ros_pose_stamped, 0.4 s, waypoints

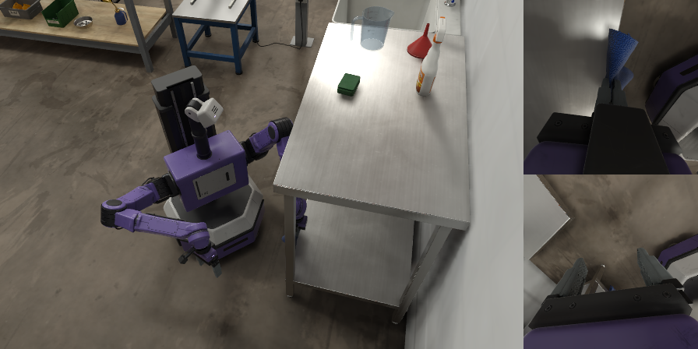R 491 -194 459, 18 0 -98, -92 -35 -17, 86. L 438 241 290, 0 -1 -100, -71 -71 1, 7. Camera 1306 -314 1951, -58 27 -77, 48 88 -5
right_pose: {position: {x: 0.4907, y: -0.1942, z: 0.4589}, orientation: {x: -0.817, y: 0.569, z: -0.072, w: 0.051}}
right_gripper: {position: 0.0857}
left_pose: {position: {x: 0.4380, y: 0.2406, z: 0.2902}, orientation: {x: 0.924, y: -0.382, z: 0.000, w: 0.003}}
left_gripper: {position: 0.0067}

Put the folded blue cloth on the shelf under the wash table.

right_pose: {position: {x: 0.4907, y: -0.1942, z: 0.4586}, orientation: {x: -0.817, y: 0.569, z: -0.072, w: 0.051}}
left_pose: {position: {x: 0.5459, y: 0.3480, z: 0.2514}, orientation: {x: 0.919, y: -0.381, z: -0.042, w: 0.097}}
left_gripper: {position: 0.0044}
